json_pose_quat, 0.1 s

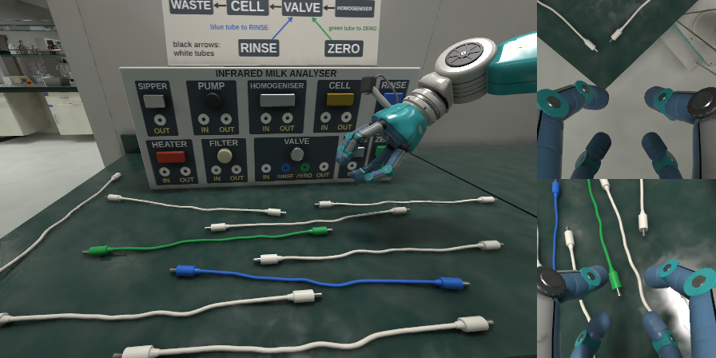R 519 -182 120, 1 71 -70, 42 -64 -65, 40, tips 0 -27 123, 27 0 123, 0 27 123, -27 0 123. L 330 299 342, 0 0 -100, 0 -100 0, 40, tips 0 27 123, 27 0 123, 0 -27 123, -27 0 123. Base. Head -5 26. Camera 168 -7 272, 90 -7 -44, -8 -100 0
{"right": {"position": [0.519, -0.182, 0.120], "rotation": [0.376, -0.902, -0.195, -0.085], "gripper": 0.040, "thumb": [0.000, -0.027, 0.123], "index": [0.027, 0.000, 0.123], "middle": [0.000, 0.027, 0.123], "ring": [-0.027, 0.000, 0.123]}, "left": {"position": [0.330, 0.299, 0.342], "rotation": [0.000, -1.000, 0.000, 0.001], "gripper": 0.040, "thumb": [0.000, 0.027, 0.123], "index": [0.027, 0.000, 0.123], "middle": [0.000, -0.027, 0.123], "ring": [-0.027, 0.000, 0.123]}, "base": [0.000, 0.000, 0.000], "head": [-0.079, 0.451]}

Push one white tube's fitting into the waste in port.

{"right": {"position": [0.522, -0.182, 0.116], "rotation": [0.368, -0.887, -0.255, -0.113], "index": [0.026, 0.000, 0.123], "middle": [0.000, 0.026, 0.123], "ring": [-0.026, 0.000, 0.123]}, "left": {"gripper": 0.041}, "head": [-0.081, 0.450]}
